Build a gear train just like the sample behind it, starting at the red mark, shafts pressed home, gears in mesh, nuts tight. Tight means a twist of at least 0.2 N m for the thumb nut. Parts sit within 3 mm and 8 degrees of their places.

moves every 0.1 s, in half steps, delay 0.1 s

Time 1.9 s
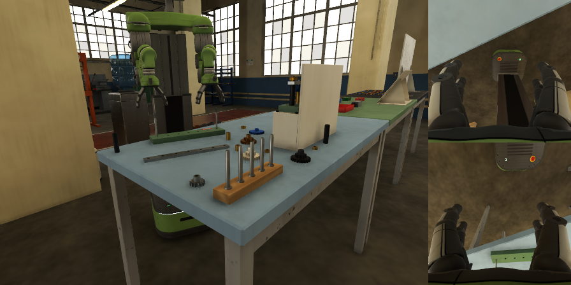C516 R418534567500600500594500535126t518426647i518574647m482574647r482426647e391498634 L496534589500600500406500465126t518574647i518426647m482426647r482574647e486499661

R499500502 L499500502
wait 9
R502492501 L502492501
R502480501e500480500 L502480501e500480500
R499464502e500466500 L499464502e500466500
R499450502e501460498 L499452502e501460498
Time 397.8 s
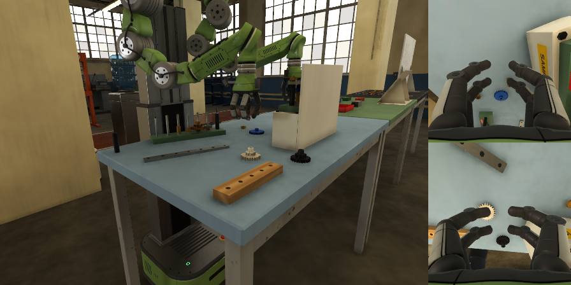C516 R532538442500600501564499577026t518479630i518521630m482521630r482479630e464499473 L596529539500600500539500408030t518523647i518477647m482477647r482523647e521485551

R561514433498510499500
R570518432
R576520434
R579522439
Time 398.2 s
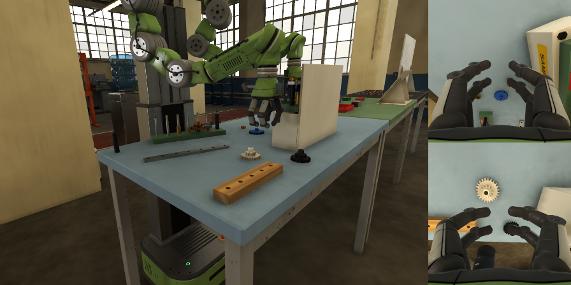C516 R548542427499600501566500575026t518479630i518521630m482521630r482479630e479497463 L596529539500600500539500408030t518523647i518477647m482477647r482523647e521485551

R582524446
R582526463
R579528481498500496500
R565530496
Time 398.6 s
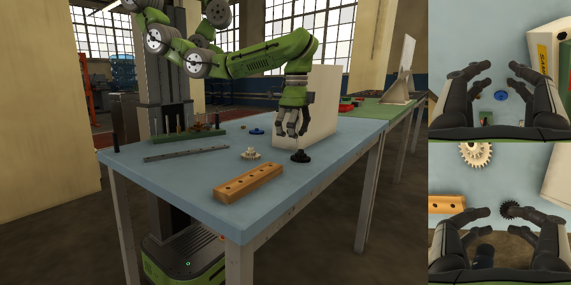C516 R565548420498600501566500575026t518479630i518521630m482521630r482479630e495487455 L596529539500600500539500408030t518523647i518477647m482477647r482523647e521485551

R550528502
R530528507
R512524504
R500514503
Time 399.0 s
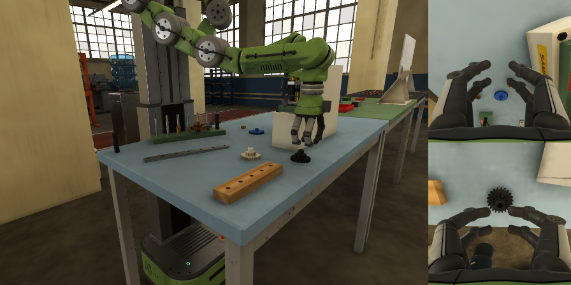C516 R571554420499600501566500575026t518479630i518521630m482521630r482479630e502482453 L596530539500600500539500408030t518523647i518477647m482477647r482523647e521485551

hold
hold
hold
hold
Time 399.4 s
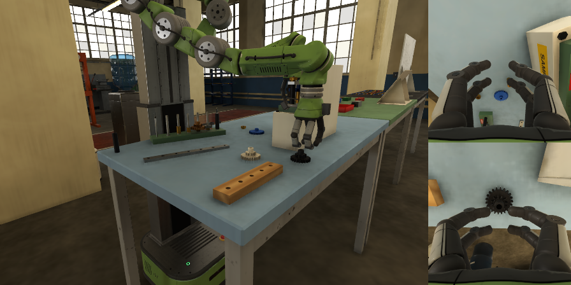C516 R571554420500600500566500575026t518479630i518521630m482521630r482479630e501482454 L596530539500600500539500408030t518523647i518477647m482477647r482523647e521485551

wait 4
R497502500500496500500
R499508502500490500500
R499512502500488500500
R499516502500488500500
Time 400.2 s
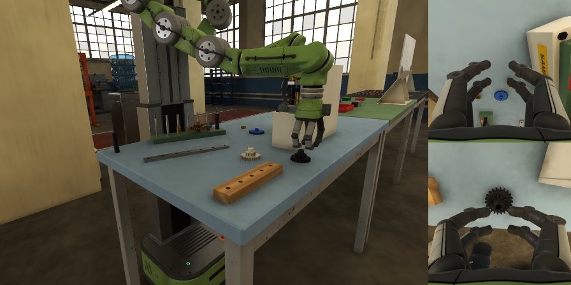C516 R571556421500600500562500579026t518479630i518521630m482521630r482479630e502482453 L596529539500600500539500408030t518523647i518477647m482477647r482523647e521485551

R500514500498488499500
R499512502500492500500
R496512502501496498500
R497510500
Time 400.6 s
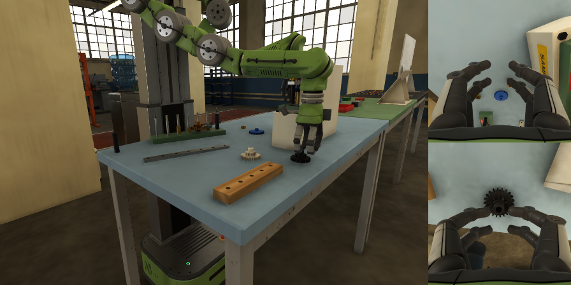C516 R572559421500600500557500582026t518479630i518521630m482521630r482479630e503480453 L596529539500600500539500408030t518523647i518477647m482477647r482523647e521485551

hold
hold
R497498500
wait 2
R496500499
R496502499
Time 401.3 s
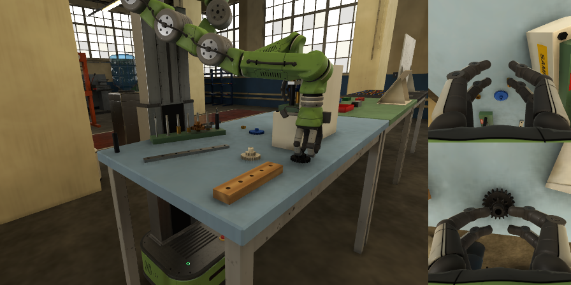C516 R572561421500600500556499583026t518479630i518521630m482521630r482479630e503481453 L596529539500600500539500408030t518523647i518477647m482477647r482523647e521485551

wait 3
R496500499
hold
hold
Ri500500501
hold
Rt501500501
hold
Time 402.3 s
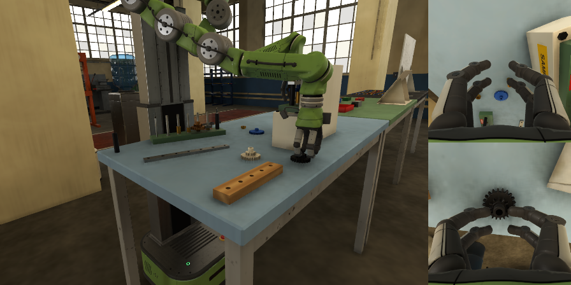C516 R572561420500600501557499582026t519479631i518521630m482521630r482479630e503480453 L596529539500600500539500408030t518523647i518477647m482477647r482523647e521485551

hold
R496500502
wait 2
Rt499502500i500497500m500497500r500503500
Rt499505500i500495500m500495500r500505500
hold
Ri500495500m500495500r500505500
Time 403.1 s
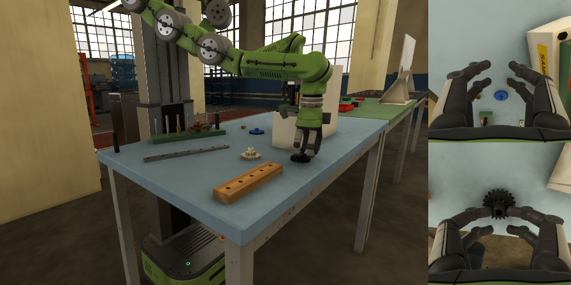C516 R571561420500600500557499582018t518483630i518517630m482518630r482483630e503480453 L596529539500600500539500408030t518523647i518477647m482477647r482523647e521485551

Rt500502500i500495500m500495500r500505500
Rt500502500i500495500m500495500r500505500
Rt500498500i500501500m500495500r500505500
Ri500501500m500495500r500505500
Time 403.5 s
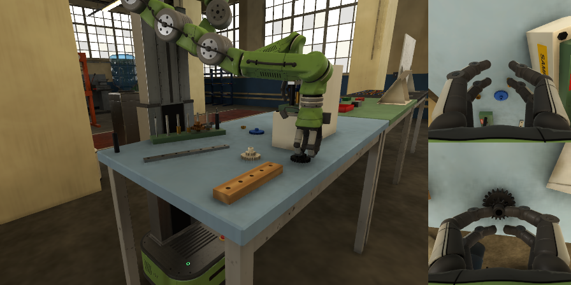C516 R572561421500600501557499582014t518484630i518514631m482512630r482488630e503480453 L596529539500600500539500408030t518523647i518477647m482477647r482523647e521485551

Rm500495500r500505500
Rm500495500r500505500
Rm500495500r500505500
Rt500502500i500498500m500499499r500501499
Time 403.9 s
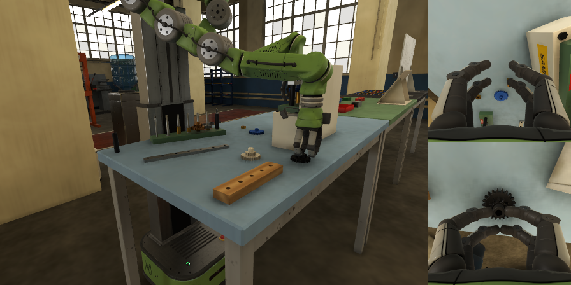C516 R571561421500600501557499582016t518483630i518515630m482507631r482493631e503480453 L596529539500600500539500408030t518523647i518477647m482477647r482523647e521485551

R497498500t500506498i500492496m500494495r500506495
Rt500511496i500486493m500488491r500512491
Rt500512494i500483490m500484489r500516489
hold
Rt500512494i500482490m500483490r500517490
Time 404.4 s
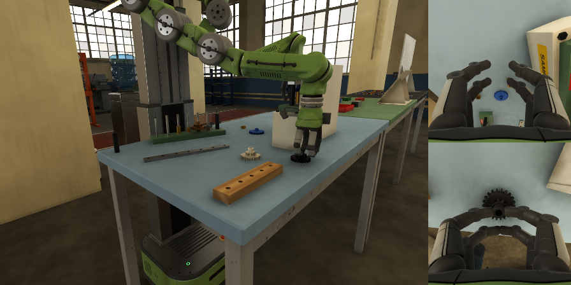C516 R572561421500600501557499582012t518486630i518513630m482506629r482494629e503480453 L596529539500600500539500408030t518523647i518477647m482477647r482523647e521485551

hold
Rr500517489
Ri500481489m500483488
R494498501
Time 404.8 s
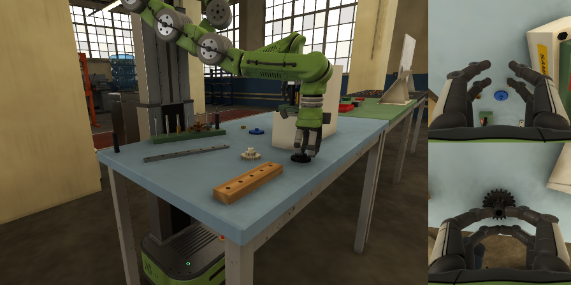C516 R572561421500600501557499582011t518486630i518513630m482506630r482495630e503480453 L596529539500600500539500408030t518523647i518477647m482477647r482523647e521485551

hold
hold
R497496500
R497494500
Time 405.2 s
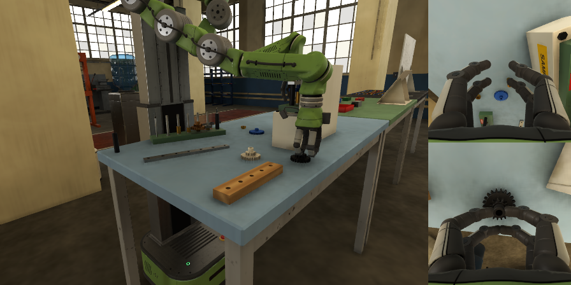C516 R571561421500600501557499582011t518486630i518513630m482506630r482495630e503481453 L596529539500600500539500408030t518523647i518477647m482477647r482523647e521485551

R497492500
R497490500
R497490500
R496490499
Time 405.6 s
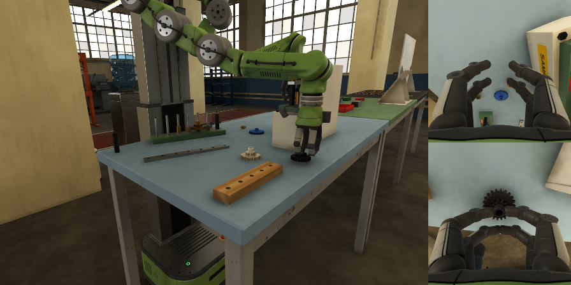C516 R572559421500600500557499582011t518486630i518513630m482506630r482495630e503481453 L596529539500600500539500408030t518523647i518477647m482477647r482523647e521485551

R496488499
R497488500
hold
R496496502
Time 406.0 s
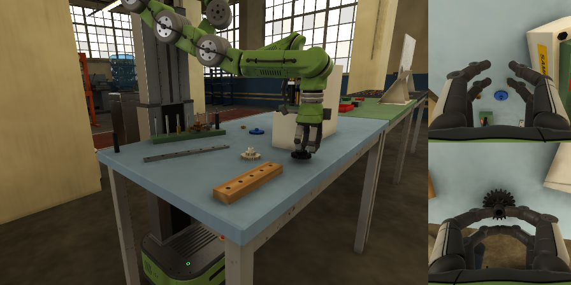C516 R572558421500600500557499582011t518486630i518513630m482506630r482495630e502481453 L596529539500600500539500408030t518523647i518477647m482477647r482523647e521485551

hold
hold
R492494497
R488488493
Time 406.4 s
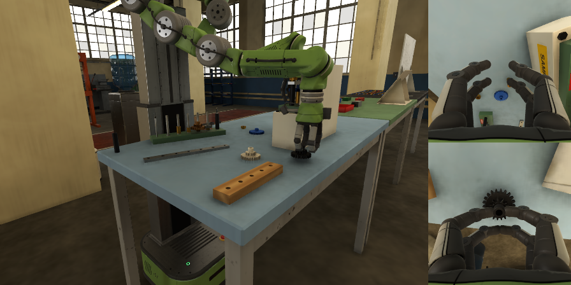C516 R571557420500600500557499582011t518486630i518513630m482506630r482495630e502482453 L596530539500600500539500408030t518523647i518477647m482477647r482523647e521485551

R484482491
R481478489
R474474488
R470472490
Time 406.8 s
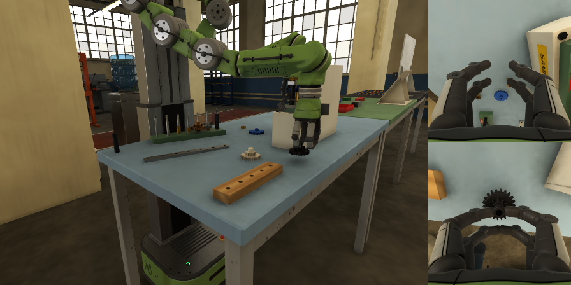C516 R567552418501600500557499582011t518486630i518513630m482506630r482495630e498485453 L596530539500600500539501408030t518523647i518477647m482477647r482523647e521485551

R466472500499502502500
R460474508499504502500
R454476518502506501500
R453476527502508501500
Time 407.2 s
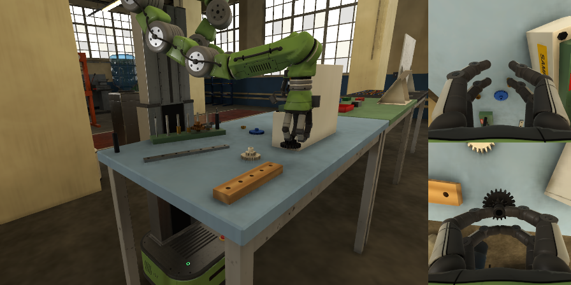C516 R559547420501600500559499581011t518486630i518513630m482506630r482495630e491491456 L596529539500600500539501408030t518523647i518477647m482477647r482523647e521485551

R449476532502508501500
R444474539500508503500
R440472545500510503500
R435472549502510501500
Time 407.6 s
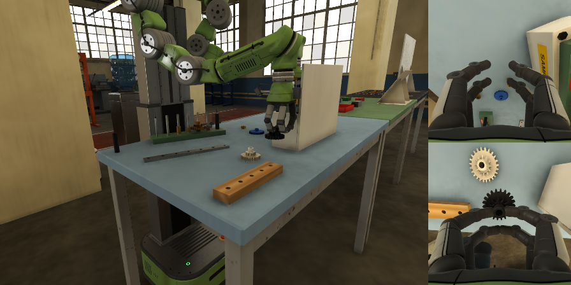C516 R547541428501600500565499576011t518486630i518513630m482506630r482495630e481497462 L596530539500600500539501408030t518523647i518477647m482477647r482523647e521485551

R431470551502512501500
R428472554500512503500
R428474554500510503500
R428478554500508503500
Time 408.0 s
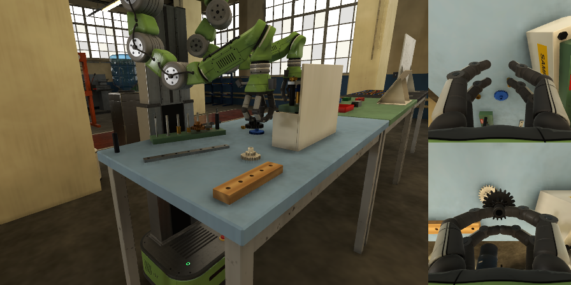C516 R532535440502600499570499571011t518486630i518513630m482506630r482495630e467500470 L596529539500600500539501408030t518523647i518477647m482477647r482523647e521485551

R429484557
R428492561
R428494561
R428494561
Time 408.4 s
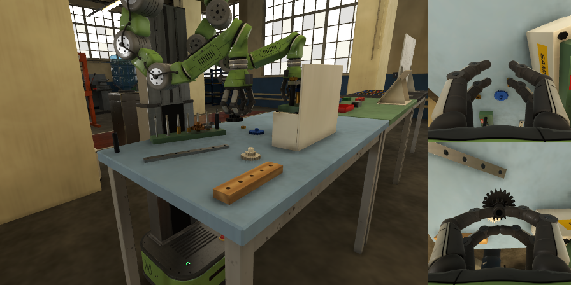C516 R516533452501600499571500570011t518486630i518513630m482506630r482495630e451499478 L596529539500600500539501408030t518523647i518477647m482477647r482523647e521485551

R428494561
R428496561
R428496561
R429496562
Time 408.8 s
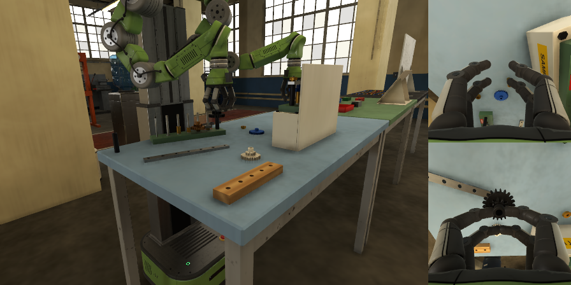C516 R501531465501600499571500570011t518486630i518513630m482506630r482495630e434498484 L596529539500600500539501408030t518523647i518477647m482477647r482523647e522485551

R429496562
R429496562503500502500i499482489
R434496563i499482489
R442498562i499482489
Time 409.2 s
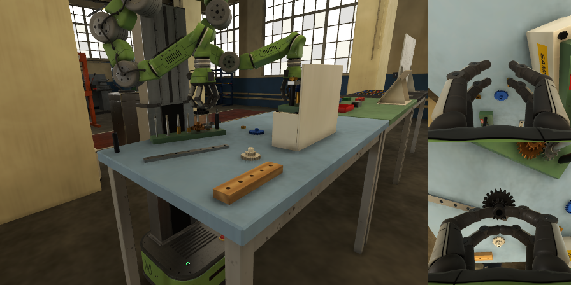C516 R487530478501600500571499570011t518486630i518513630m482506630r482495630e417496485 L595529539500600500539500408030t518523647i518477647m482477647r482523647e522485551

R452498562i499482489
R461500560i499482489
R470502558i499482489
R477504552i499482489
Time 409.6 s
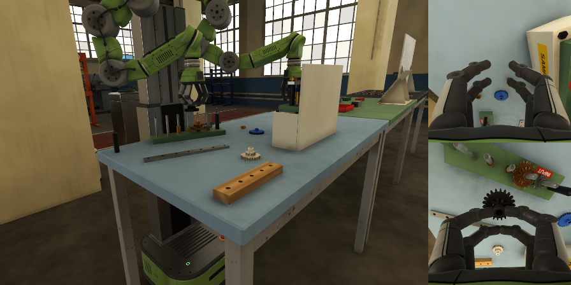C516 R480529489501600500571500570011t518486630i518513630m482506630r482495630e410495477 L595529539500600500539500408030t518523647i518477647m482477647r482523647e522485551

R480504547i499482489
R484504543i498482489
R486502537i498482489
R487502528i498482489e505486476 Le500502500
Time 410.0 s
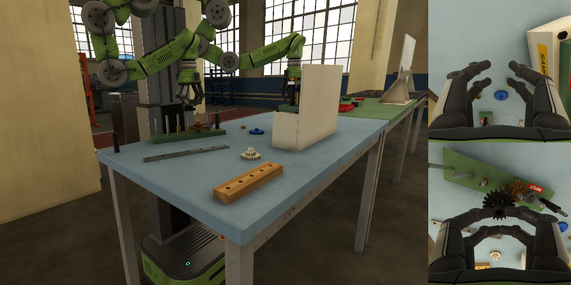C516 R477530498500600500571500570011t518486630i518513630m482506630r482495630e412496469 L595529539500600500539501408030t518523647i518477647m482477647r482523647e522485551

R490502520i498482489
R494504515i498482489
R496502509i498482489
Ri498482489
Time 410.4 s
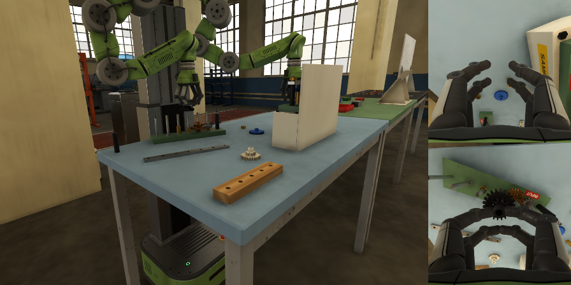C516 R476531502500600500571500570011t518486630i518513630m482506630r482495630e412495467 L595529539500600500539500408030t518523647i518477647m482477647r482523647e522485551

Ri498482489
Ri498482489
Ri498482489
Ri498482489
Ri498482489
Rt501512493i498482489
R500500500i498482489
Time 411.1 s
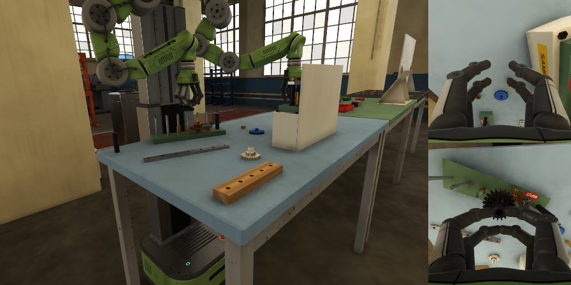C516 R476531502500600501571500570011t518486630i518513630m482506630r482495630e412494467 L595529539500600500539500408030t518523647i518477647m482477647r482523647e522485551

R502502501i498482489
Ri498482489
Ri498482489
Ri498482489
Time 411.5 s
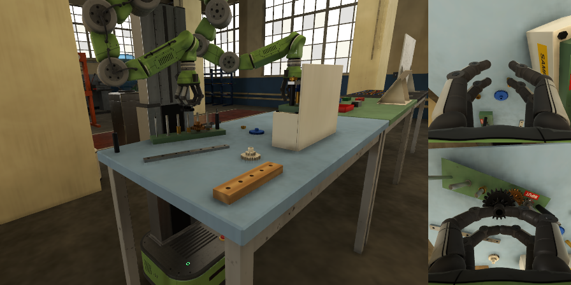C516 R476531502500600501571500570011t519486630i518513630m482506630r482495630e413495467 L595529539500600500539500408030t518523647i518477647m482477647r482523647e522485551

Ri498482489
R498500499i498482489
R497504498i498482489
R498506499i498482489
R497508500i498482489
R497508500i498482489
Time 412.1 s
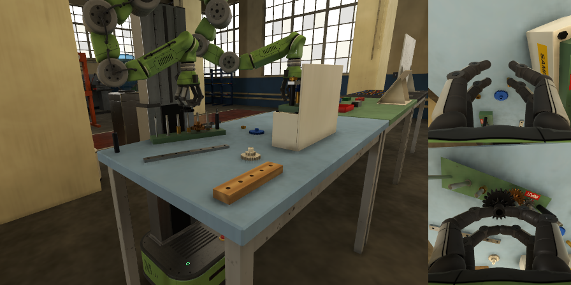C516 R476532501500600500571500570011t519486630i518513630m482506630r482495630e412496467 L595529539500600500539500408030t518523647i518477647m482477647r482523647e522485551

R499506502i499482489
R499504502i499482489
R497504500i499482489
R500506500i499482489
